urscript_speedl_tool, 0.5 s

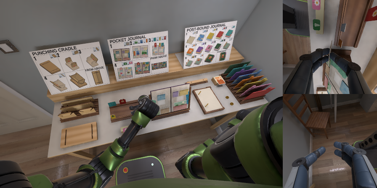R 588 706 66, 13 71 -69, -99 4 -15, 21, tips 0 -20 145, 12 18 147, -12 18 146. L 20 729 328, 3 100 7, -24 -6 97, 0, tips 0 7 145, 12 -8 146, -12 -8 147. Base. Camera 1704, 0 85 53, 100 0 0

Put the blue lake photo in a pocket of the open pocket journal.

speedl(in_tool([0.000, 0.000, 0.000, 0.00, 0.00, 0.00]), a=5) # right
rq_move(212) # right
set_thumb([0.000, 0.000, 0.000]) # right
set_index([0.000, 0.000, 0.000]) # right
set_middle([0.000, 0.000, 0.000]) # right
speedl(in_tool([-0.157, -0.020, -0.007, -0.11, 0.00, 0.00]), a=5) # left
rq_move(255) # left
set_thumb([0.000, 0.000, 0.000]) # left
set_index([0.000, 0.000, 0.000]) # left
set_middle([0.000, 0.000, 0.000]) # left
set_base([0.000, 0.000, 0.000])
